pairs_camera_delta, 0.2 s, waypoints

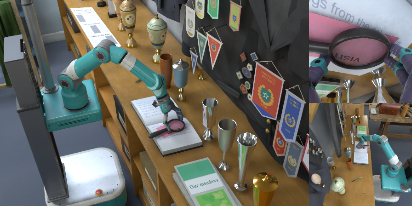R 96 93 1838, 40 82 40, 59 -57 57, 73, tips 0 -47 122, 10 43 123, -10 39 123. Camera 2079, -5 -77 -63

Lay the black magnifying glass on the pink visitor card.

position x=-1 y=+0 z=+0 rotation rx=+0.0 ry=+0.0 rz=+0.1 grip=-15 thumb thumb_x=+0 thumb_y=+18 thumb_z=+0 index index_x=+0 index_y=-13 index_z=+0 middle middle_x=+0 middle_y=-17 middle_z=-1
